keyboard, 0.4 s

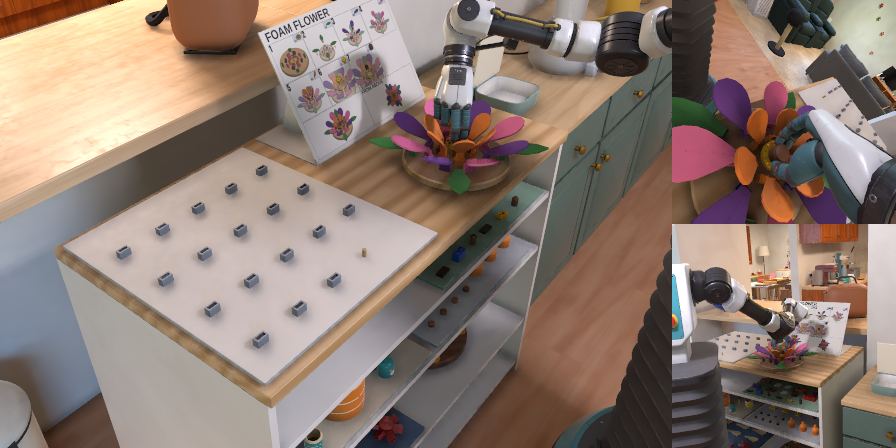R 245 697 1265, 0 100 0, -20 0 -98, 23, tips 15 25 124, 24 63 126, 7 64 125, -10 40 62, -21 39 56. Base. Camera 774, -1 59 81, 100 2 0

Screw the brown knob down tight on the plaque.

> f1 e38 x16 thumb 1 6 -2 index 0 -3 -2 middle -1 -2 -1 ring 0 0 -3 little 0 0 -2
